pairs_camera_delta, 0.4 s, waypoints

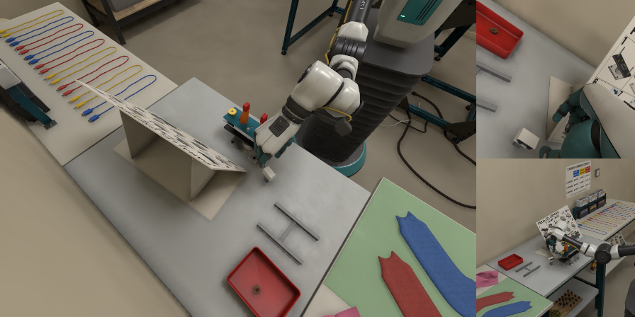R 87 3 586, -1 49 87, -81 51 -30, 23, tips 15 21 124, 15 73 125, 6 44 74, -10 40 66, -21 39 60. Base. Camera 630, 2 -50 -87

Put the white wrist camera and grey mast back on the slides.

position x=+3 y=+24 z=+32 rotation rx=-0.4 ry=+0.7 rz=+1.8 grip=-1 thumb thumb_x=+0 thumb_y=+1 thumb_z=+0 index index_x=+0 index_y=-2 index_z=+0 middle middle_x=+0 middle_y=+0 middle_z=+0 ring ring_x=+0 ring_y=+0 ring_z=+0 little little_x=+0 little_y=+0 little_z=+0 | base forward=+0 left=+0 turn_left=+0.0
